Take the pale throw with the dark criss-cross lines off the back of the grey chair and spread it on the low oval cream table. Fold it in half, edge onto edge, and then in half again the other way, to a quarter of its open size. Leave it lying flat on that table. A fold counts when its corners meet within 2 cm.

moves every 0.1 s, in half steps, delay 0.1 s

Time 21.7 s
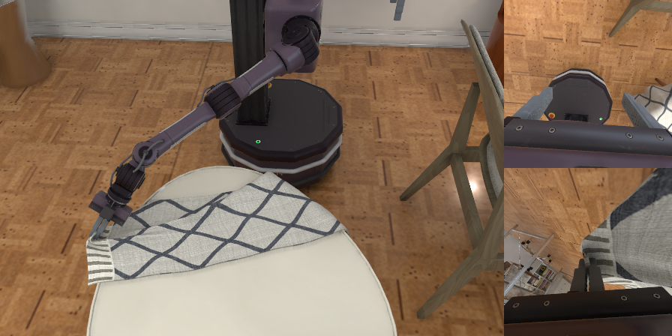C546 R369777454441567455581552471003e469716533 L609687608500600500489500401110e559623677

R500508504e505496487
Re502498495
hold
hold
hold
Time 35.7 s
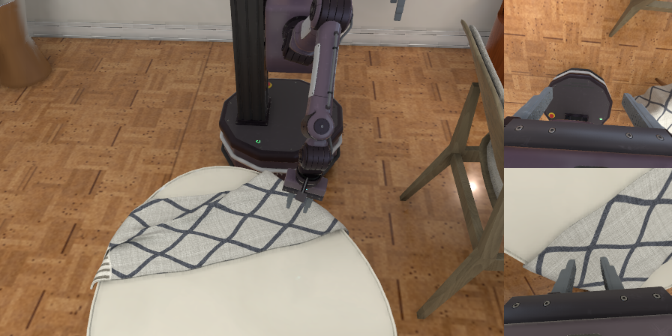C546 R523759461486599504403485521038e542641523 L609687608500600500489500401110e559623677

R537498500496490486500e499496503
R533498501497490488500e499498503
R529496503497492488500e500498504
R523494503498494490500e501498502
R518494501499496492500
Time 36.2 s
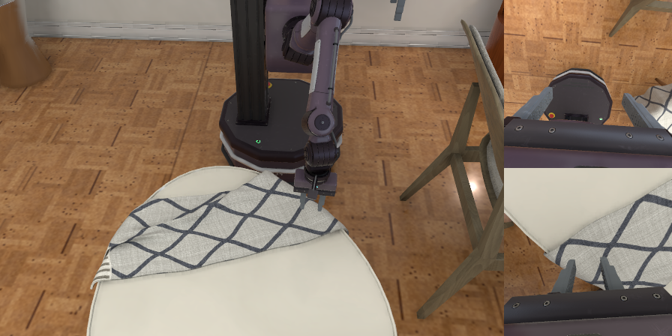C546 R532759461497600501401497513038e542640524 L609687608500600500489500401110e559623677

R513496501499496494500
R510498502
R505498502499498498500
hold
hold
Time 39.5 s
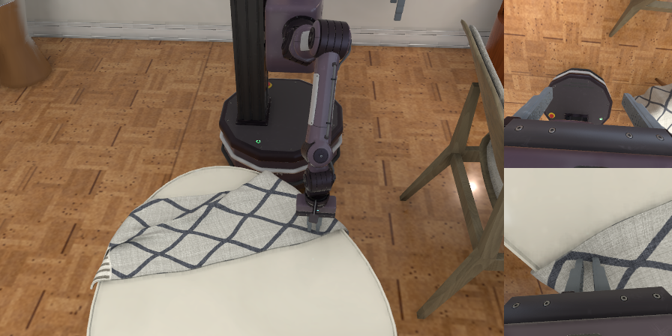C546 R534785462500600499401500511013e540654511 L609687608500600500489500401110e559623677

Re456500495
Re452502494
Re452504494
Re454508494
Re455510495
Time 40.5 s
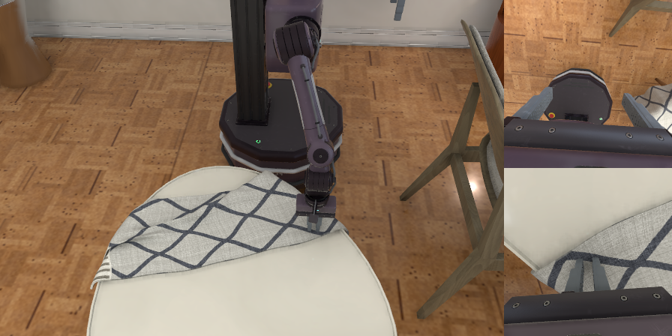C546 R534785462500600500401500511013e515656510 L609687608500600500489500401110e559623677

Re459526496
Re461528495
Re464528496
R499502498e468530496
R504502472493500499500e483528492
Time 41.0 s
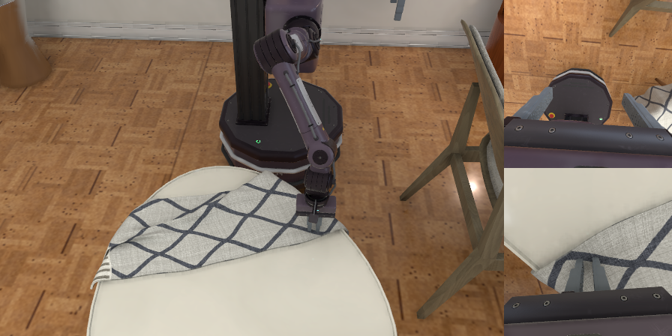C546 R534785462500600500401500511013e504663510 L609687608500600500489500401110e559623677

R509502440484500498500
R512502425480500498500
R513502423478500499500
R511502424478500499500
R511502424479500496500
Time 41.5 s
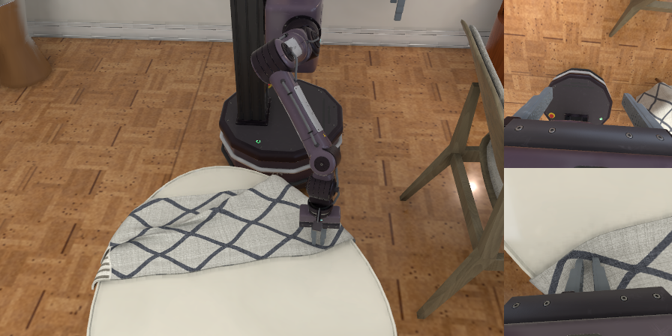C546 R537784445501599485401503511013e507668507 L609687608500600500489500401110e559623677

R513502423479500496500
R513502423477500497500
R513504423477500497500
R513504423478500499500
R513504423478500499500
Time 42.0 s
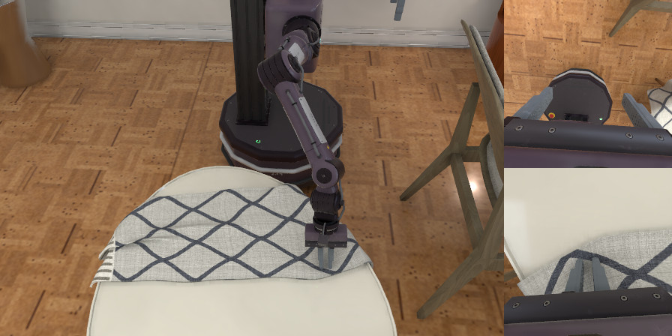C546 R540784424503594466401507510013e511675503 L609687608500600500489500401110e559623677

R513504423477498497500
R513506423477498497500
R514506425480500498500
R514506425480500498500
R514506425479500496500
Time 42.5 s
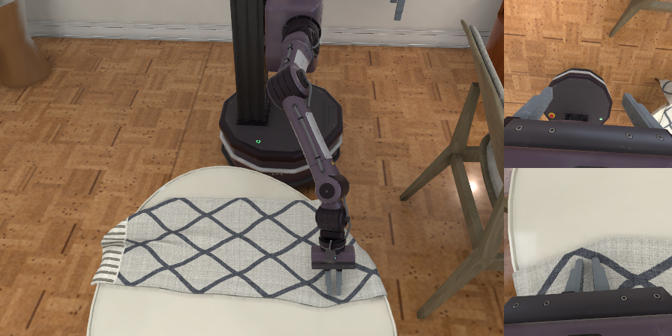C546 R544783403505585448401511509013e517686499 L609687608500600500489500401110e559623677

R514506425479498496500
R514508427480498498500
R512508441482500499500
R509508455486500497500
R507512460488500498500
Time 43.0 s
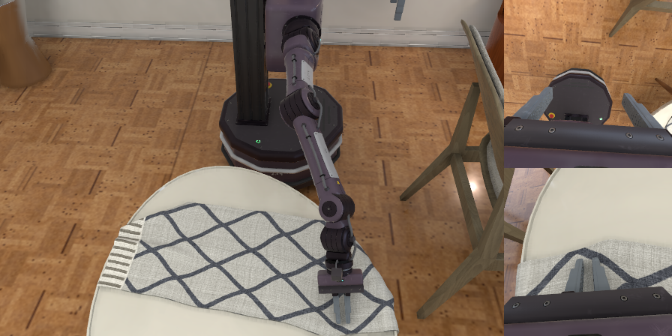C546 R547783384506575434401514506013e526702498 L609687608500600500489500401110e559623677

R506506467491500499500
R508484488495498498500
R509460505
R503436512
R500428515
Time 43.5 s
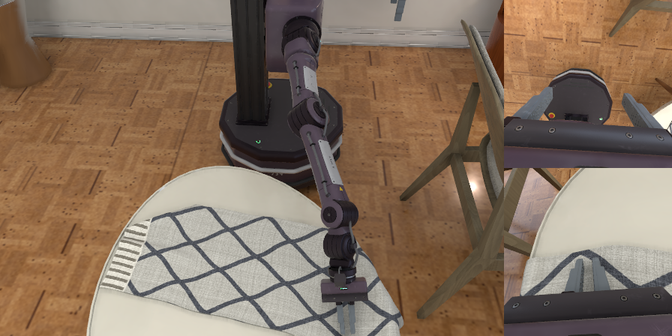C546 R548778379507571430401515505013e525700498 L609687608500600500489500401110e559623677

R500448511
R500478504
hold
hold
hold
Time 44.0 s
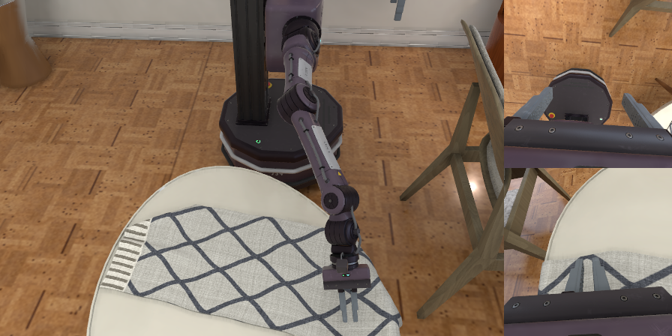C546 R548769381507571430401515505013e522694498 L609687608500600500489500401110e559623677

hold
hold
hold
hold
hold
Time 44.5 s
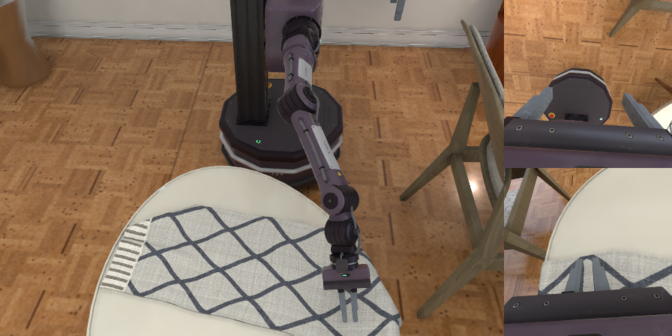C546 R548769381507571430401515505013e522694498 L609687608500600500489500401110e559623677

hold
hold
hold
hold
hold
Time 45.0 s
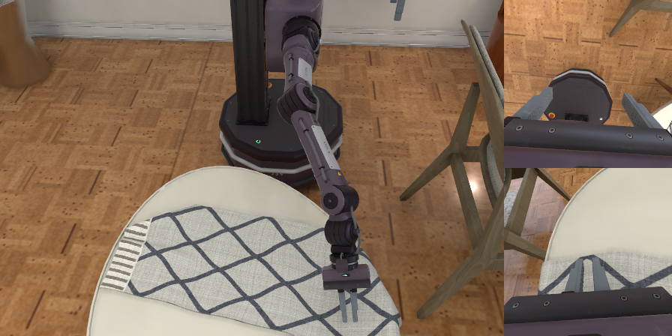C546 R548769381507571430401515505013e522694498 L609687608500600500489500401110e559623677

hold
hold
hold
hold
R458494518503506501500
R413492537506512499500
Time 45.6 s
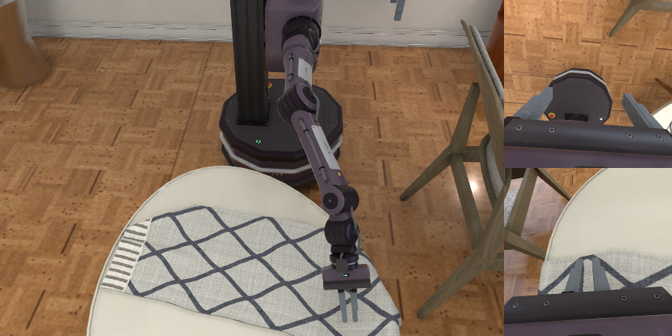C546 R547769381507571430401515506013e520691498 L609687608500600500489500401110e559623677

R394488543508514499500e452438516
R395492545508514499500e453452518
R397494544508516499500
R399492543508516499500
R401490542508514499500
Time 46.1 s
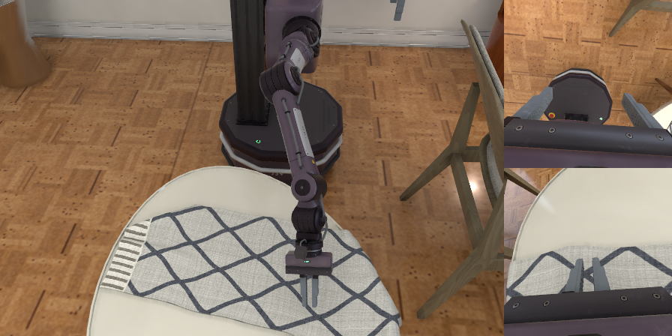C546 R519767393498576435403515521013e507675504 L609687608500600500489500401110e559623677

R399492543508514499500
R399494543508514499500
R401496544509514501500
R401496544509514501500
R400498545508516499500
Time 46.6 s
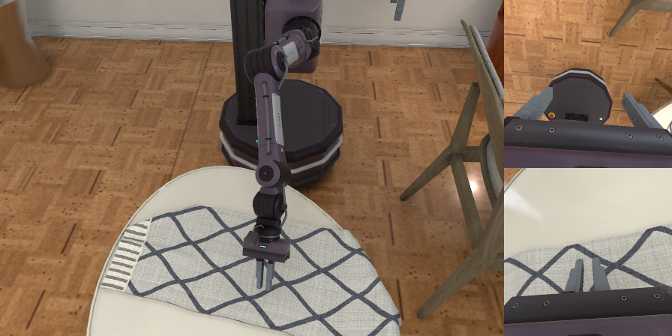C546 R491766404490580441407513535013e499668510 L609687608500600500489500401110e559623677

R402500546508516499500
R403500548508514499500
R401502548508514499500e467502519
R403504548508516499500
R404506550508516499500
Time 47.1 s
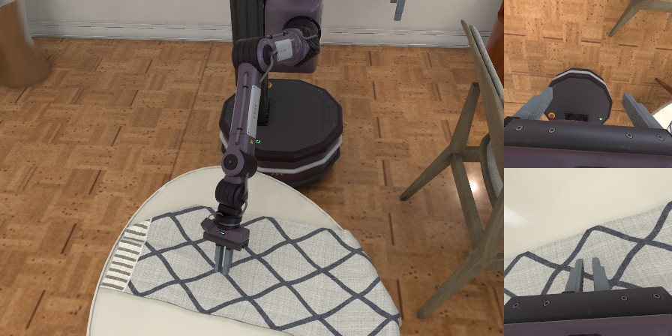C546 R463767417483585450414512549013e490666516 L609687608500600500489500401110e559623677

R404506551508516499500
R404508551508516499500
R404508550509516501500
R404510551509514501500
R405510553508514499500
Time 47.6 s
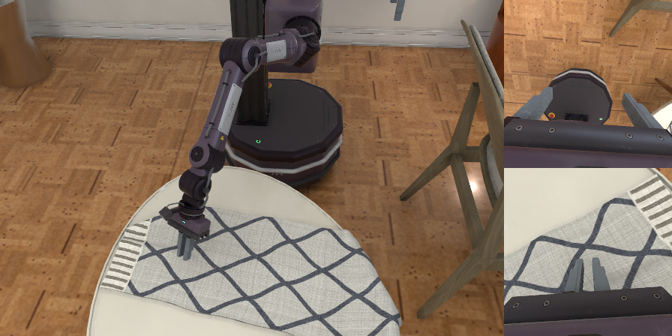C546 R437770431477589460422508562013e483670520 L609687608500600500489500401110e559623677

R408510550508516499500
R415514545508514499500e471544512
R441526534506510499500e470552511
R466540521503506501500e477552508
R486552508e485558500
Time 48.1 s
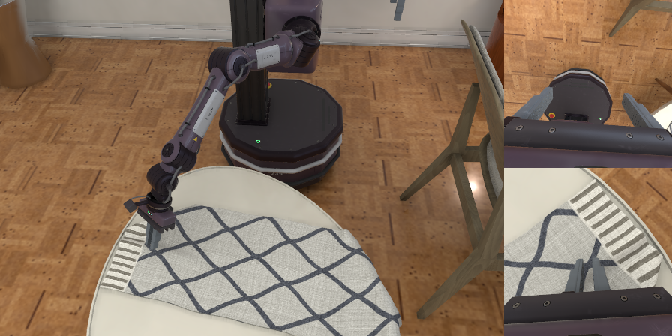C546 R415776443474591469430504571013e475682523 L609687608500600500489500401110e559623677

R493554503e489560500
R475534508496500506500e485546511
R449508517495502513500e481530517
R437506525493502514500e478530525
R437506525493502514500e478530525
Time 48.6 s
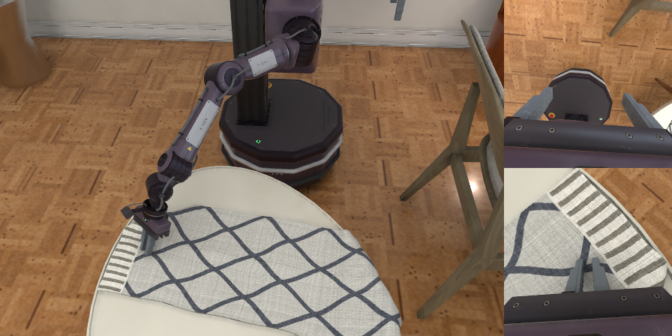C546 R407784445468589466430502572013e470692527 L609687608500600500489500401110e559623677

R435506525493502514500e482534523
R440498521493502514500e484530524
R462466518e483492522
R489430515501502502508e488450523
R512428528506506493500
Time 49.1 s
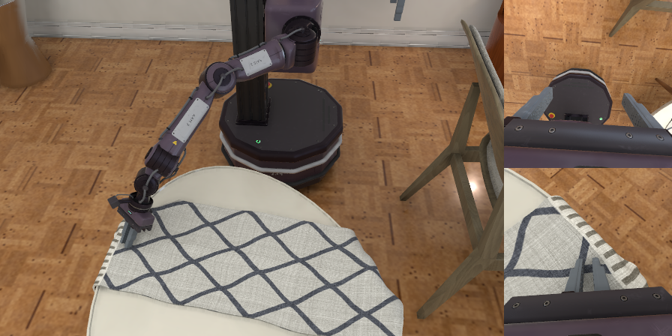C546 R394779451459583462432499573013e465691534 L609687608500600500489500401110e559623677

R526456546512512482516e501444508
R532478556515516474500e512442497
R537486562516518471516e517440495
R538488569517518473500e516446497
R538486569517518473508e518452497
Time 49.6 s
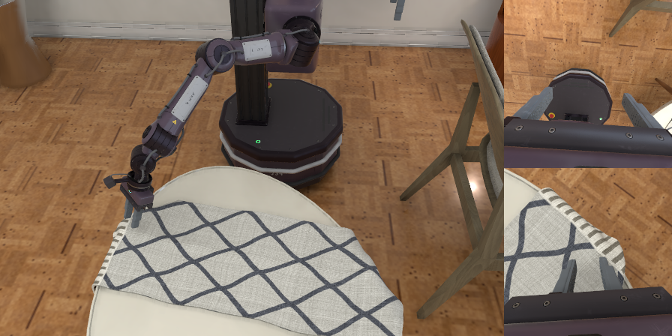C546 R402770465473594478442502581038e467674536 L609687608500600500489500401110e559623677

R537486567517518473500e519458494
R538486569519518472508e519464494
R539486566518518471500e520468496
R538486558517518473500e514478496
R524490536511510485500
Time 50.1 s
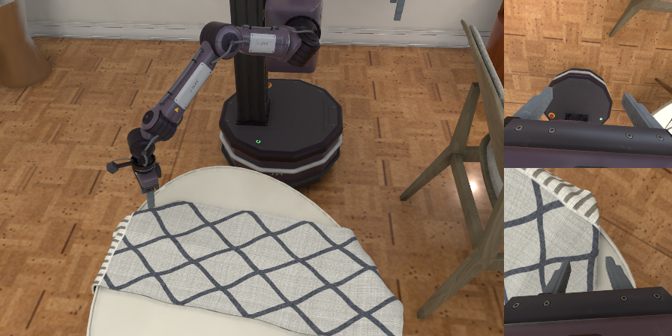C546 R412766483495600497458501591055e472664535 L609687608500600500489500401110e559623677

hold
hold
hold
hold
hold
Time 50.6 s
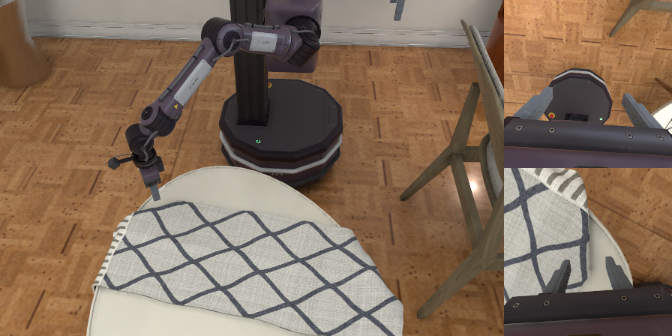C546 R414766486500600500460500592055e472664536 L609687608500600500489500401110e559623677

hold
hold
hold
hold
hold
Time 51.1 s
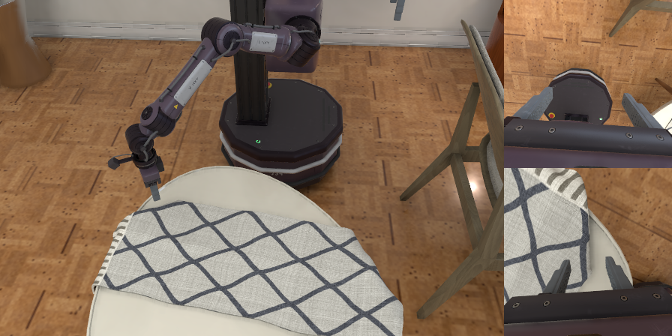C546 R414766486500600500460500592055e472664536 L609687608500600500489500401110e559623677

hold
R479528492496504495503
R459558485491506493500
R463566485491504495500
R475556491495502498500
R490548496497502499500e492582486
